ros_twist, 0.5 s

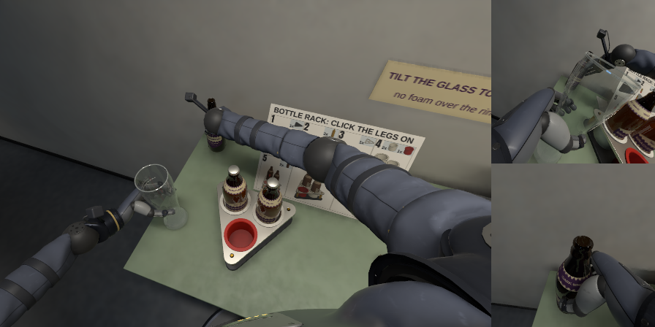R 737 -110 975, 37 31 -88, 65 -76 0, 62, tips 16 11 125, 21 88 127, 4 87 125, -13 86 121, -27 85 110. L 483 80 983, -16 -89 -43, -98 18 -1, 50, tips 15 -13 124, 21 -77 125, 4 -79 125, -13 -80 122, -27 -88 109. Base. Head -19 54. Camera 119 -23 1599, 55 -19 -81, -32 -95 0

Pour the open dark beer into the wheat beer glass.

right_twist: {linear: {x: 0.000, y: 0.000, z: 0.000}, angular: {x: 0.00, y: 0.00, z: 0.00}}
right_gripper: {position: 0.047}
right_thumb: {thumb_x: 0.000, thumb_y: 0.000, thumb_z: 0.000}
right_index: {index_x: 0.000, index_y: 0.000, index_z: 0.000}
right_middle: {middle_x: 0.000, middle_y: 0.000, middle_z: 0.000}
right_ring: {ring_x: 0.000, ring_y: 0.000, ring_z: 0.000}
right_little: {little_x: 0.000, little_y: 0.000, little_z: 0.000}
left_twist: {linear: {x: 0.001, y: 0.001, z: 0.045}, angular: {x: 0.00, y: 0.01, z: 0.00}}
left_gripper: {position: 0.036}
left_thumb: {thumb_x: 0.000, thumb_y: 0.000, thumb_z: -0.002}
left_index: {index_x: 0.000, index_y: 0.000, index_z: 0.000}
left_middle: {middle_x: 0.000, middle_y: 0.000, middle_z: 0.000}
left_ring: {ring_x: 0.000, ring_y: 0.000, ring_z: 0.000}
left_little: {little_x: 0.000, little_y: 0.006, little_z: 0.000}
cmd_vel: {linear: {x: 0.000, y: 0.000}, angular: {z: 0.000}}
head: {pan: 0.00, tilt: 0.00}
